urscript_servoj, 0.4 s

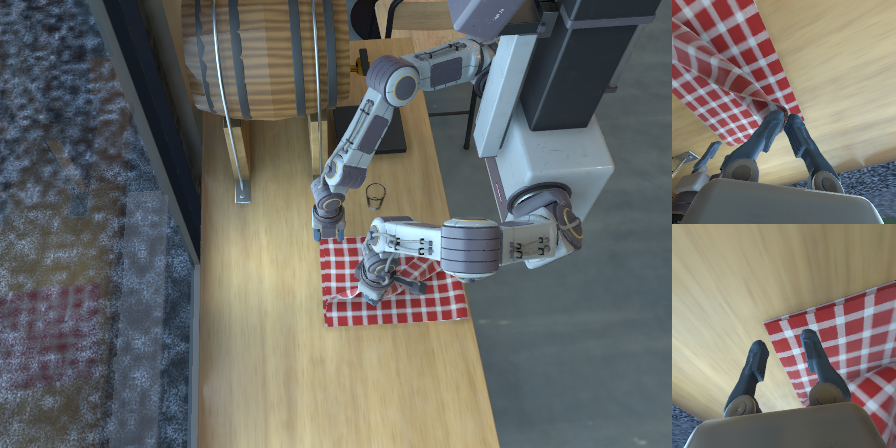R joints 108 -19 28 71 26 -34 -73, 418 -4 47, -1 0 -100, -100 9 1, 37. L joints 135 24 28 122 38 -17 -48, 339 203 133, 0 0 -100, 65 76 0, 2. Torso joints 557. Base. Camera 477 789 1391, -5 -52 -85, -100 9 0
servoj([1.8802, -0.3382, 0.4940, 1.2456, 0.4540, -0.5951, -1.2767]) # right
rq_move(124) # right
servoj([2.3506, 0.4253, 0.4971, 2.1236, 0.6642, -0.2915, -0.8402]) # left
rq_move(249) # left
set_torso([0.557])
set_base([0.000, 0.000, 0.0000])

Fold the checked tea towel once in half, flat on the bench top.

servoj([1.8283, -0.3608, 0.4689, 1.2294, 0.4317, -0.5507, -1.2920]) # right
rq_move(255) # left
set_base([0.000, 0.000, -0.0002])
